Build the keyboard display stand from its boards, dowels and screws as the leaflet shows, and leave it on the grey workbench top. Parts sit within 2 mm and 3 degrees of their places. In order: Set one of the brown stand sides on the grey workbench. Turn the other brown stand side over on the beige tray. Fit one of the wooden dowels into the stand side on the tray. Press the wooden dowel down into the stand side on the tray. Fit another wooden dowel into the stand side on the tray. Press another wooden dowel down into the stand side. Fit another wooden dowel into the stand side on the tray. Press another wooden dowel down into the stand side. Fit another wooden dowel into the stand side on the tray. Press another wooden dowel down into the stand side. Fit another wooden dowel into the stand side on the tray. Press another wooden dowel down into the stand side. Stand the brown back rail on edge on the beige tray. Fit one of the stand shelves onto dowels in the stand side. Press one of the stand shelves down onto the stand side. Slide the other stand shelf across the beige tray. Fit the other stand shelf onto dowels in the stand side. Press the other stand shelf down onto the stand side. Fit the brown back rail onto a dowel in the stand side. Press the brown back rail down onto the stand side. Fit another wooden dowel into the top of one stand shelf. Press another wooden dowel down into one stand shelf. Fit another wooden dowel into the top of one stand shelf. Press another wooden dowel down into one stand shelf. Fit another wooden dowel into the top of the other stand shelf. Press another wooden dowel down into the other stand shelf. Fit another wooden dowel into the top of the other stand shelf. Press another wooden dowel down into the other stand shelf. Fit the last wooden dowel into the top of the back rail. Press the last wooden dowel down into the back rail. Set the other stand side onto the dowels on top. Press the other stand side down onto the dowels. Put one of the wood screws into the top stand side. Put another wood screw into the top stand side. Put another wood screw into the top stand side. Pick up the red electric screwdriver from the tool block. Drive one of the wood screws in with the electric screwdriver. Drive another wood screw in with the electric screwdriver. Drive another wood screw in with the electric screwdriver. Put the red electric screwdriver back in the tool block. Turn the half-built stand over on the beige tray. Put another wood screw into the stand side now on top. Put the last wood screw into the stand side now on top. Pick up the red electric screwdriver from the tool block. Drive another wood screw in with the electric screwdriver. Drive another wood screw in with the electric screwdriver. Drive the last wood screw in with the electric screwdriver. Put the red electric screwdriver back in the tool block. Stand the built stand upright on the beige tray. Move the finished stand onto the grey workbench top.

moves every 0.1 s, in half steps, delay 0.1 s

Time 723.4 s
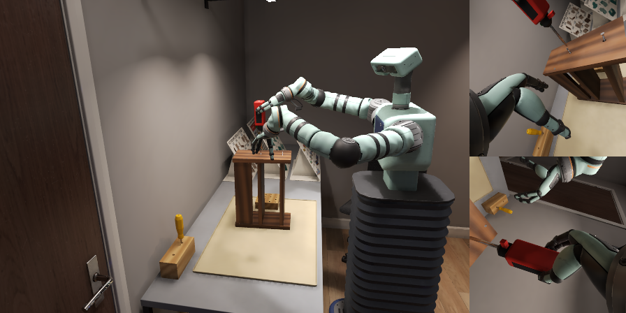C518 R526571619423552536452489413036t502515603i519562605m505565606e604569685 L525607572497600505562506422081t512511603i518413605m504410606e583582494

hold
hold
R506496502
hold
hold
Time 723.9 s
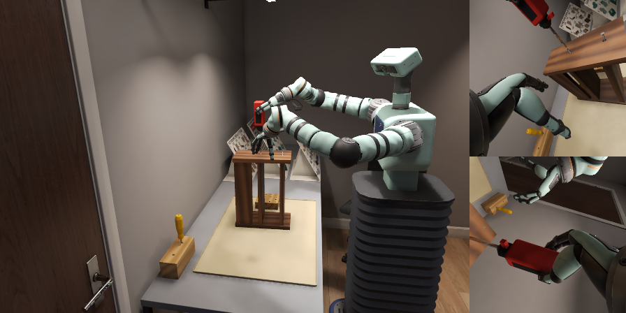C518 R526571618423552536452489413036t502515603i519562605m505565606e604569685 L525607572497600505562506422081t512511603i518413605m504410606e583582494

hold
R502498501
R502502501
R504504501
R504502501
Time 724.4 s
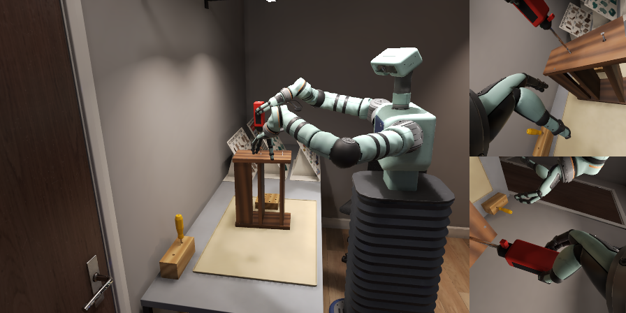C518 R526572618423552536452489413036t502515603i519562605m505565606e604569685 L525607572497600505562506422081t512511603i518413605m504410606e583582494

R504502501t504520496i499489497
R504504501
R501506502
R501506504
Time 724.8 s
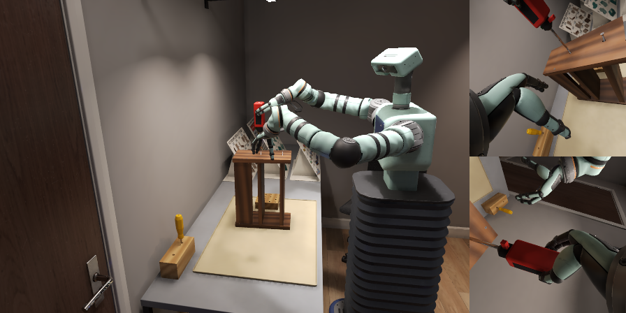C518 R526573618423552536452489413036t500515603i518562605m505565606e604570685 L526606572497600505562506422081t512511603i518413605m504410606e583582494

R501508504t507520497m500491497
R499506504
hold
hold
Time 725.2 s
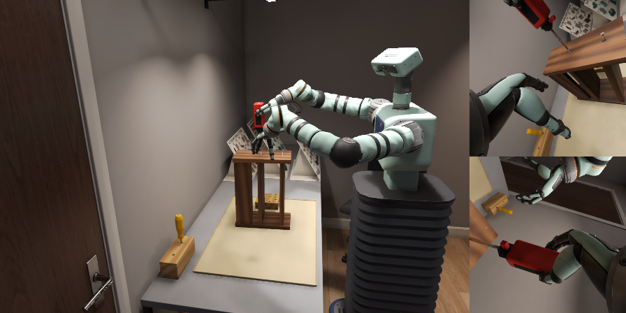C518 R526574618422552536452489413036t500515603i518561605m505565605e604571685 L526607572497600505562506422081t512511603i518413605m504410606e583583494

hold
R501508504t509526494i499485497m499490497
R499512504t513542483i499474491m499483495
R499514504t517553470i499465484m499478492
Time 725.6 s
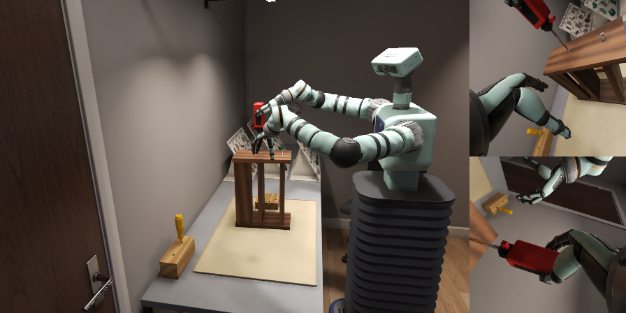C518 R526574618422552536452489413035t499515603i518561605m505565605e604571685 L526606572497600505562506422081t512511603i518413605m504410606e583583494

R498516506t518552470i499464483m500477491
R498518506t520552470i499463483m500476491
R496520507t522551469i499463482m500476492
R495522509
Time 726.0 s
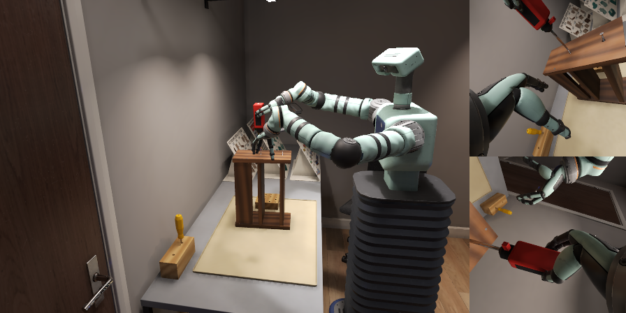C518 R526575617422551535453487413033t496518602i517561605m503566605e603572685 L526606572497600505562506422081t512511603i518413605m504410606e583583495

R495522511503502497500
hold
R495522509
hold
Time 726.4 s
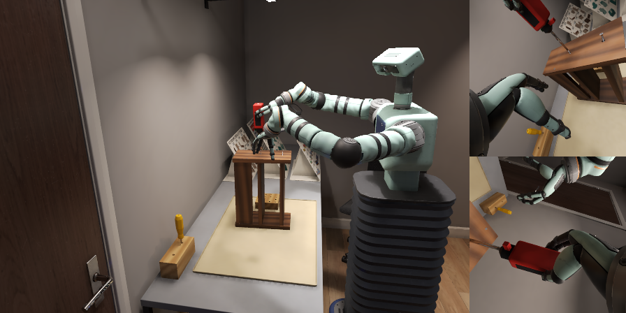C518 R526575617421551535453487413033t496518602i517562605m503566605e603573686 L526606572497600505562506422081t512511603i518413605m504410606e583583495

hold
R497520510
R497520510
hold
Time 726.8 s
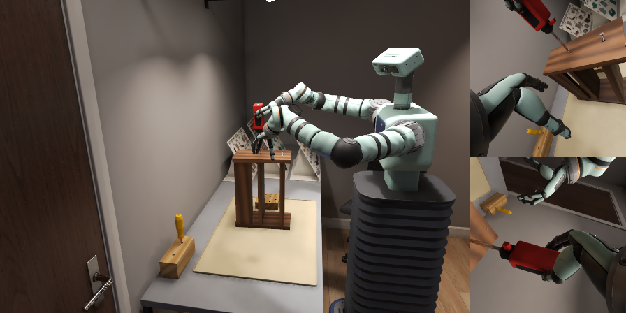C518 R526576617421551535453487413033t496518602i517562605m503566605e603573686 L526606572497600505562506422081t512511603i518413605m504410606e583583495

R497520510
hold
R495520509
hold
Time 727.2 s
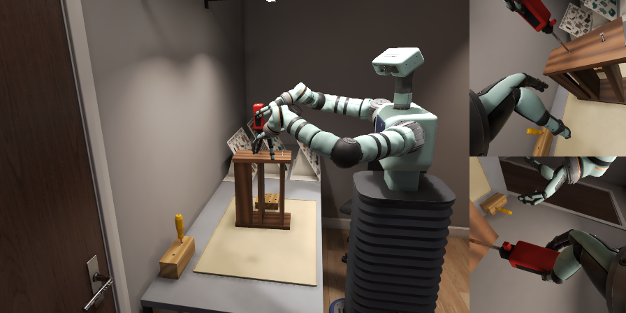C518 R526576617421551535453487413033t496518602i517562605m503566605e603573686 L526606572497600505562506422081t512511603i518413605m504410606e583583495

R498520508
hold
R497520510
hold
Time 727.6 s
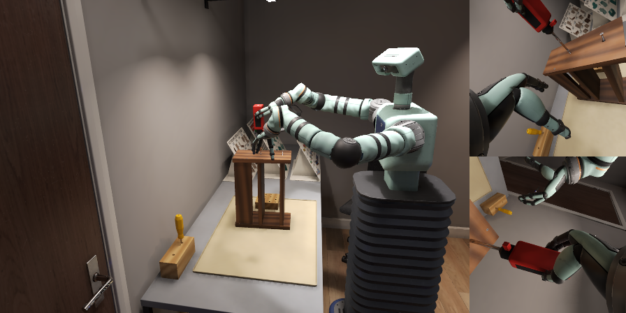C518 R526577617421551535453487413033t496518602i517562605m503566605e603574686 L526606572497600505562506422081t512511603i518413605m504410606e583583495

hold
hold
hold
R498518508
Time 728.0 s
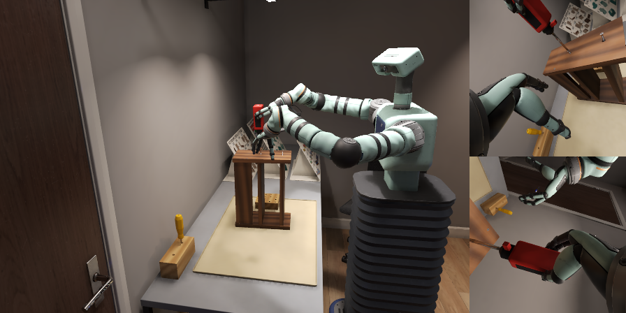C518 R526577617421551535453487413033t496518602i517562605m503566605e603574686 L526606572497600505562506422081t512511603i518413605m504410606e583583495

R498518508
hold
hold
hold
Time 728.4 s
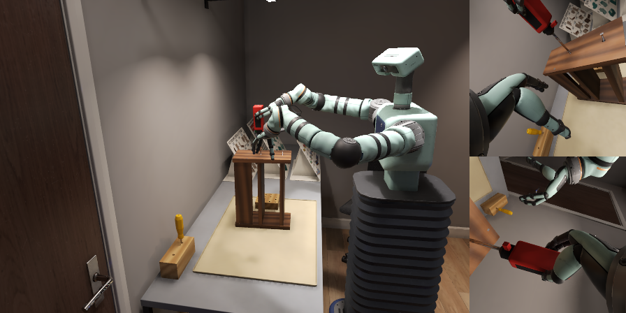C518 R526577617421551535453487413033t497518602i517561605m503566605e603574686 L526606572497600505562506422081t512511603i518413605m504410606e583583495

hold
hold
R498520508
R498524508
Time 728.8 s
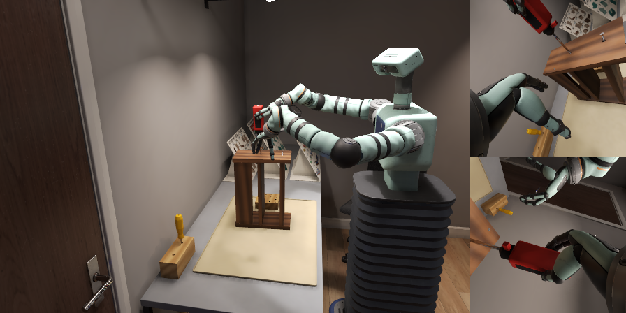C518 R525577617421551535453487413033t497518602i518561605m503566605e603574686 L526606572497600505562506422081t512511603i518413605m504410606e583583495

R498524508
R497524510
hold
hold
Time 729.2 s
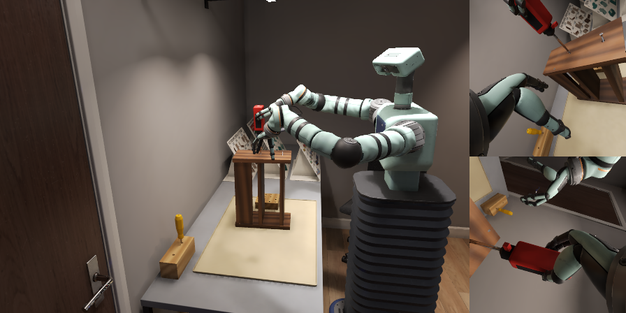C518 R526578617421551535453487413033t496518602i517561605m503566605e603575686 L526606572497600505562506422081t512511603i518413605m504410606e583583495

R495524511
hold
hold
hold
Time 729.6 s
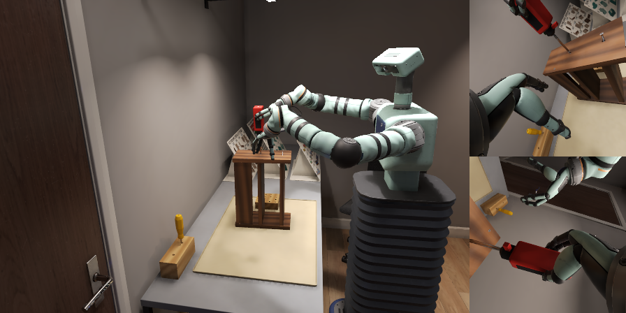C518 R526578617421551535453487413033t496518602i517562605m503566605e603575686 L526606572497600505562506422081t512511603i518413605m504410606e583583495

R495522509
hold
hold
R497522512
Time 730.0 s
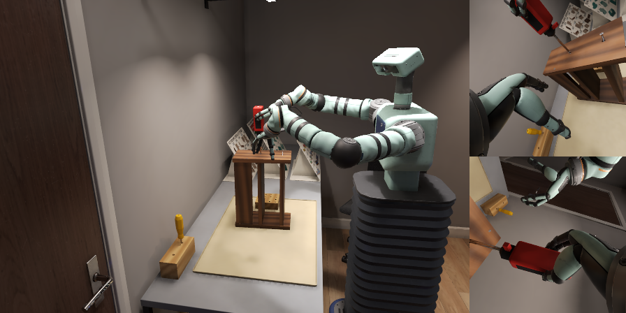C518 R526579617421551534453487413033t496518602i517561605m503566605e603575686 L526606572497600505562506422081t512511603i518413605m504410606e583583495

hold
hold
R495522509
hold
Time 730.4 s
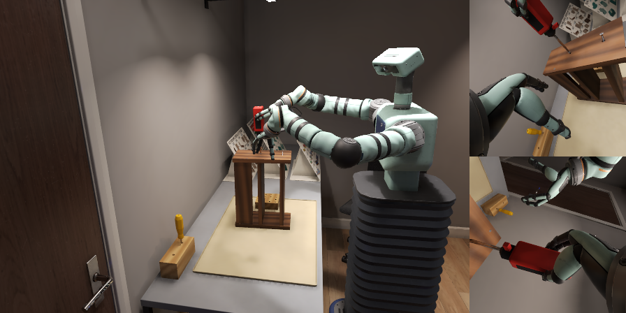C518 R526579617421551534453487412033t496518602i517562605m503566605e603575686 L526606572497600505562506422081t512511603i518413605m504410606e583583495

hold
hold
hold
R497520510
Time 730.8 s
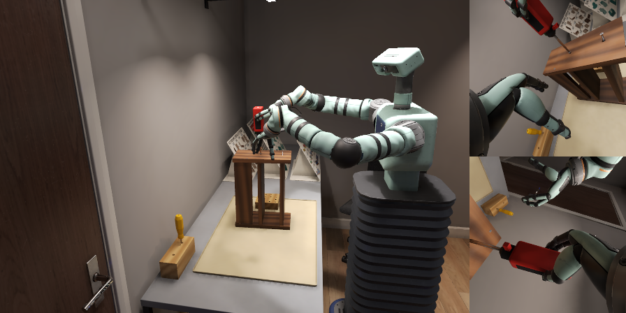C518 R525579617421551534453487412033t496518602i517561605m503566605e603575686 L526606572497600505562506422081t512511603i518413605m504410606e583583495

R497520510
R497520510
R497520510
hold
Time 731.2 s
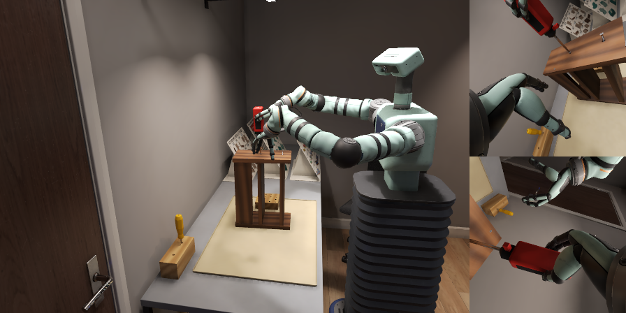C518 R526579617421551534453487412033t496518602i517561605m503566605e603575686 L526606572497600505562506422081t512511603i518413605m504410606e583583495

R497520510
hold
R497520510
hold
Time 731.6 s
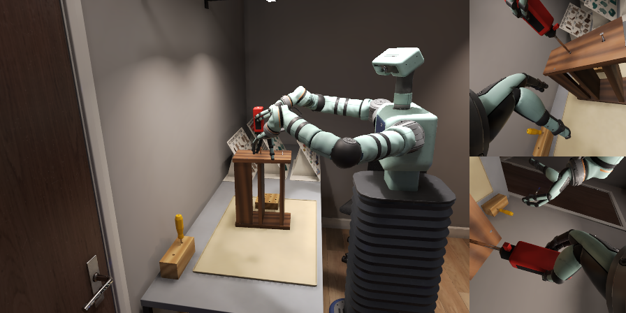C518 R526579617421551534453487412033t496518602i518561605m503567605e603576686 L526606572497600505562506422081t512511603i518413605m504410606e583583495

hold
hold
hold
hold
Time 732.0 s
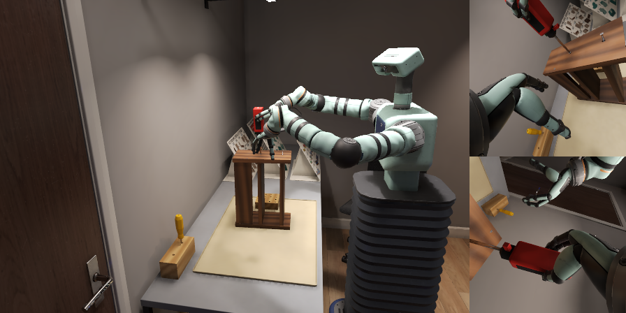C518 R526580617421551534454487412033t496518602i518561605m503567605e603576686 L526606572497600505562506422081t512511603i518413605m504410606e583583495

R497522510
R497526510
hold
R495526511
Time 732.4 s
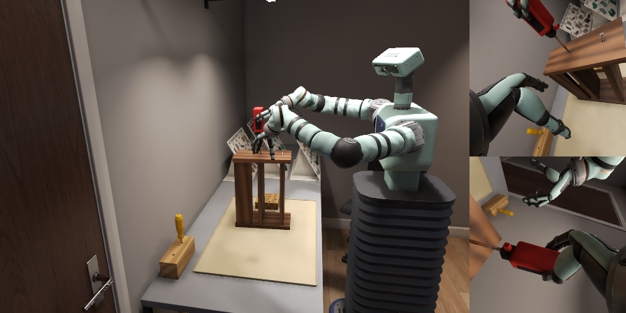C518 R526580617421551534454487412033t495518601i517562605m502567605e603576686 L526606572497600505562506422081t512511603i518413605m504410606e583583495

hold
hold
hold
hold
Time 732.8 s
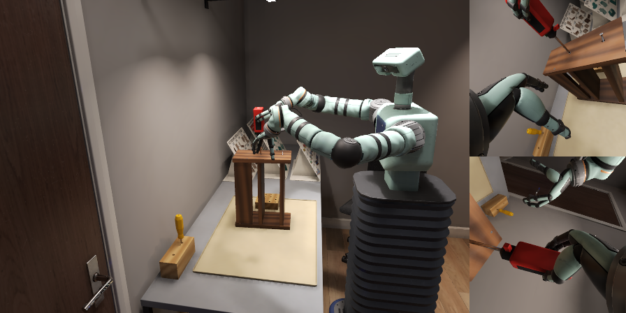C518 R526580617421551534454487412033t495518601i517562605m502567605e603576687 L526606572497600505562506422081t512511603i518413605m504410606e583583495

R495524511
hold
hold
hold
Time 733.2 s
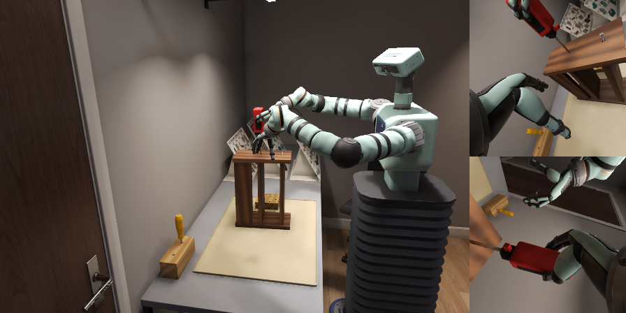C518 R526580617421551534454487412033t495518601i517562605m503567605e603576687 L526606572497600505562506422081t512511603i518413605m504410606e583583495

R495524511
hold
hold
hold
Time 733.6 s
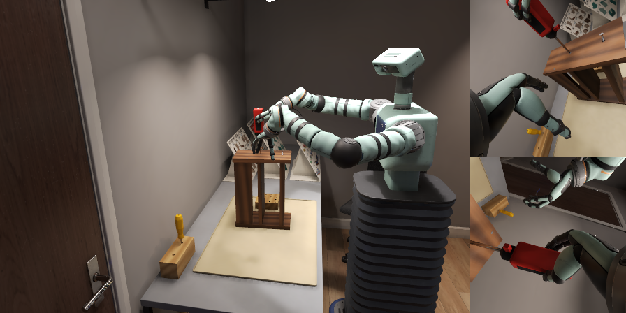C518 R526581617421551533454487412033t495518601i518562605m503567605e603577687 L526606572497600505562506422081t512511603i518413605m504410606e583583495

hold
R494524513
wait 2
R494524513
hold
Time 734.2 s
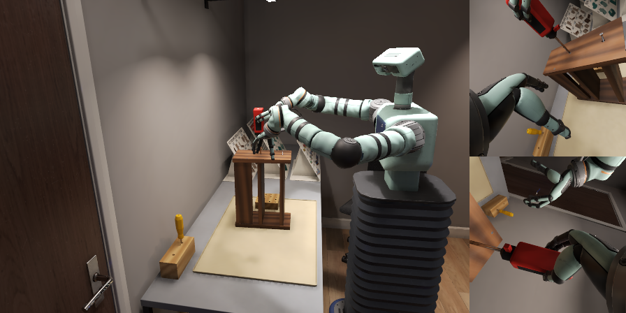C518 R526581617421551533454487412033t495519601i518562605m503567605e604577687 L526606572497600505562506422081t512511603i518413605m504410606e583583495

hold
hold
R494524513
R495526511
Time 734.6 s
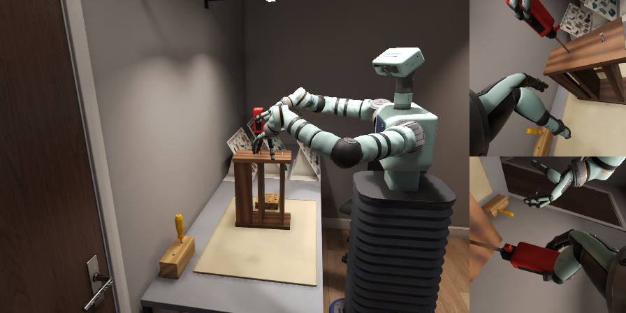C518 R526581617421551534454487412033t494519601i518562605m503567605e604577687 L526606572497600505562506422081t512511603i518413605m504410606e583583495

R495528511
hold
hold
hold
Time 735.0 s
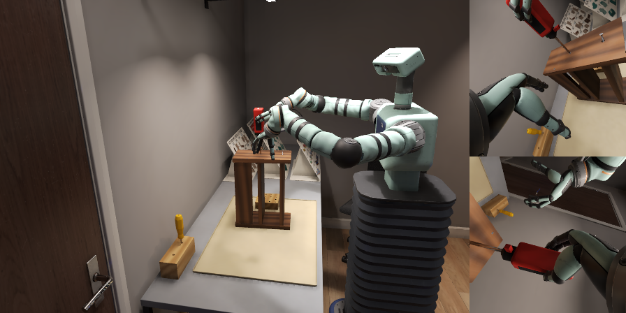C518 R526581617421551534454486412033t494519601i517562605m502567605e603577687 L526606572497600505562506422081t512511603i518413605m504410606e583583495

hold
hold
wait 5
R496516513
R499508512
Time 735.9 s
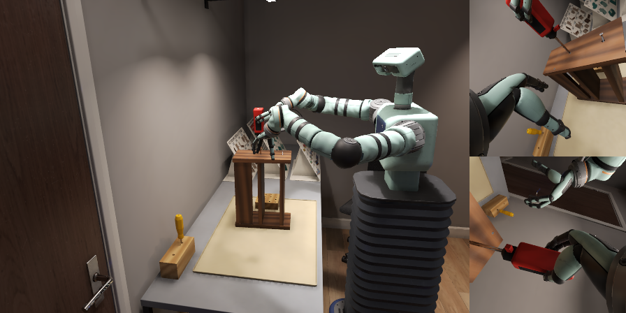C518 R526581617421551534454487412033t494519601i518562605m503567605e604577687 L526606572497600505562506422081t512511603i518413605m504410606e583583495

R499500510
R502496509
R504496507
hold
